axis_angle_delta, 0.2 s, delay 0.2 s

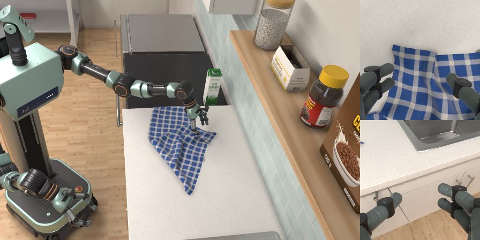R 734 -256 1013, 74 34 -57, 42 -91 0, 50, tips 0 -34 146, 12 33 147, -12 33 147. L 777 438 974, 44 16 -88, 25 -97 -5, 73, tips 0 46 145, 12 -45 146, -12 -44 146. Camera 1348 -702 2194, -38 62 -68, 80 59 9

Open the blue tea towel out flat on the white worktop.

right position: 0.0 0.0 0.0; gripper: 5.0; thumb: 0.0 0.0 0.0; index: 0.0 0.0 0.0; middle: 0.0 0.0 0.0
left position: 1.2 -0.2 -3.5; rotation: 0.16 -0.23 -0.96 2.2; gripper: 7.3; thumb: 0.0 0.0 0.0; index: 0.0 0.0 0.0; middle: 0.0 0.0 0.0
